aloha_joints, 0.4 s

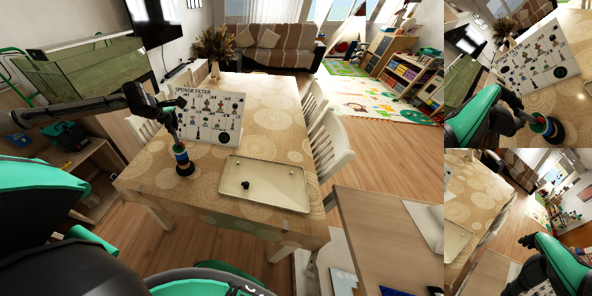R joints 8 111 18 112 101 -69 29, 444 -352 476, 0 0 -100, 100 0 0, 96, tips 15 -12 123, 21 106 124, 4 106 125, -13 107 122, -28 104 102. L joints 76 92 -78 125 50 -64 67, 448 396 255, 6 2 -100, -91 -40 -6, 11, tips 15 -33 124, 23 -59 125, 7 -60 125, -10 -42 56, -22 -42 51. Torso joints 313. Base. Head 23 42. Camera 102 33 612, 64 29 -71, 39 -92 -2
[1.320, 1.613, -1.366, 2.177, 0.880, -1.126, 1.165, 0.11, 0.015, -0.033, 0.124, 0.023, -0.059, 0.125, 0.007, -0.060, 0.125, -0.010, -0.042, 0.056, -0.022, -0.042, 0.051, 0.145, 1.932, 0.313, 1.958, 1.761, -1.206, 0.506, 1.00, 0.015, -0.012, 0.123, 0.021, 0.106, 0.124, 0.004, 0.106, 0.125, -0.013, 0.107, 0.122, -0.028, 0.104, 0.102, 0.313, 0.000, 0.000, 0.000, 0.401, 0.733]

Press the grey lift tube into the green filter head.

[1.302, 1.611, -1.379, 2.172, 0.853, -1.103, 1.182, 0.00, 0.016, -0.046, 0.120, 0.022, -0.054, 0.123, 0.006, -0.053, 0.123, -0.010, -0.042, 0.057, -0.021, -0.042, 0.051, 0.145, 1.932, 0.313, 1.958, 1.761, -1.206, 0.506, 1.00, 0.015, -0.012, 0.123, 0.021, 0.106, 0.124, 0.004, 0.106, 0.125, -0.013, 0.107, 0.122, -0.028, 0.104, 0.102, 0.313, 0.000, 0.000, 0.000, 0.400, 0.733]
